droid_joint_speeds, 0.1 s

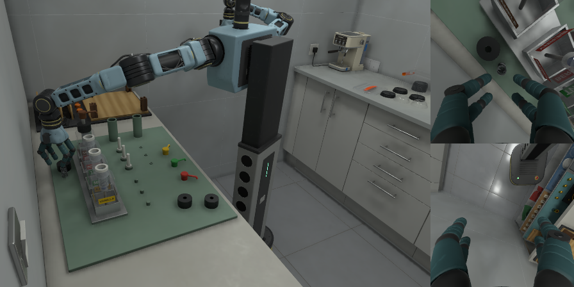R joints 154 85 -129 126 -71 107 132, 340 -331 348, 0 0 -100, 0 100 0, 112, tips 19 -66 131, 19 66 131, -19 66 131, -19 -66 131. L joints 57 89 -84 54 -74 68 169, 308 709 94, 0 0 -100, -89 -46 0, 34, tips 18 25 131, 19 -25 131, -19 -25 131, -19 25 131. Torso joints 799. Base. Camera -693 1189 736, 50 -72 -48, -80 -60 6

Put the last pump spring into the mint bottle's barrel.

[0.00, 0.00, 0.00, 0.00, 0.00, 0.00, 0.00, 0.00, 0.000, 0.000, 0.000, 0.000, 0.000, 0.000, 0.000, 0.000, 0.000, 0.000, 0.000, 0.000, -0.19, -0.22, -0.08, -0.28, 0.20, -0.19, -0.41, 0.70, 0.000, 0.000, 0.000, 0.000, 0.000, 0.000, 0.000, 0.000, 0.000, 0.000, 0.000, 0.000, 0.000, 0.000, 0.000, 0.00]
